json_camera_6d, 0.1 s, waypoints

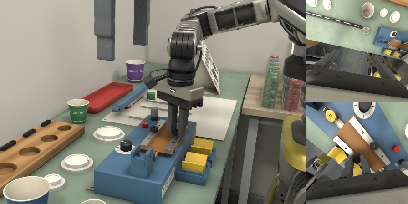R 60 69 887, -4 95 32, -67 -26 69, 21. L -37 -79 477, -4 95 32, 31 -29 90, 110. Base. Camera 1261, 4 -95 -32
{"right": {"position": [0.060, 0.069, 0.887], "rotation": [-0.739, 0.186, -0.647, -0.672, -0.262, 0.693], "gripper": 0.021}, "left": {"position": [-0.037, -0.079, 0.477], "rotation": [-0.950, -0.135, 0.281, 0.309, -0.294, 0.904], "gripper": 0.110}, "base": [0.000, 0.000, 0.000]}

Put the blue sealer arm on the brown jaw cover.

{"right": {"position": [0.062, 0.069, 0.888], "rotation": [-0.966, 0.043, -0.255, -0.255, -0.319, 0.913], "gripper": 0.018}, "left": {"position": [-0.037, -0.079, 0.477], "rotation": [-0.950, -0.136, 0.281, 0.309, -0.294, 0.905], "gripper": 0.110}, "base": [-0.001, 0.000, 0.000]}
